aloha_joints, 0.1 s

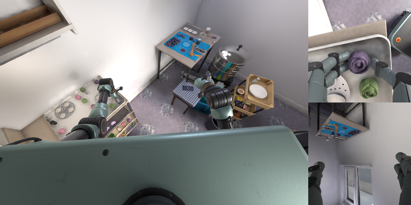R joints -18 19 140 3 -56 -73, 500 -270 1199, 91 0 -42, 0 100 0, 126, tips 0 -75 146, 12 74 147, -12 74 147. L joints 25 4 55 4 -80 27, 540 278 872, 0 0 -100, -87 -49 0, 34, tips 0 25 145, 12 -26 146, -12 -26 147. Torso joints 918. Base. Camera 115 -5 1658, 43 -3 -90, -7 -100 0
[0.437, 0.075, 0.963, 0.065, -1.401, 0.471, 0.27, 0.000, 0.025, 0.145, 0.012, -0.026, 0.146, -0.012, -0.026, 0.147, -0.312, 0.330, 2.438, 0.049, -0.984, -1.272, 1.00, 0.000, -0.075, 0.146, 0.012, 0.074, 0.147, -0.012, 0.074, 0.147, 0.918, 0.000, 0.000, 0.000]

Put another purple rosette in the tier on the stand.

[0.426, 0.079, 1.016, 0.069, -1.442, 0.473, 0.15, 0.000, 0.016, 0.143, 0.012, -0.017, 0.144, -0.012, -0.018, 0.145, -0.313, 0.330, 2.438, 0.049, -0.984, -1.271, 1.00, 0.000, -0.075, 0.146, 0.012, 0.074, 0.147, -0.012, 0.074, 0.147, 0.918, 0.000, 0.000, -0.001]
